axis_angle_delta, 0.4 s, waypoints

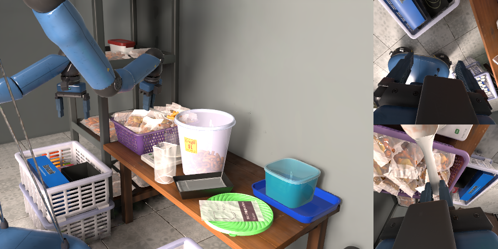R 655 -326 631, 20 17 -96, -92 37 -13, 18. L 453 -85 641, 0 0 -100, 0 -100 0, 94. Camera -823 -708 1082, 93 14 -33, 15 -99 2

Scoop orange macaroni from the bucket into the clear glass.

right position: 0.0 -0.9 0.7; rotation: 0.44 -0.85 -0.30 15.8; gripper: 0.0
left position: 0.0 0.0 0.0
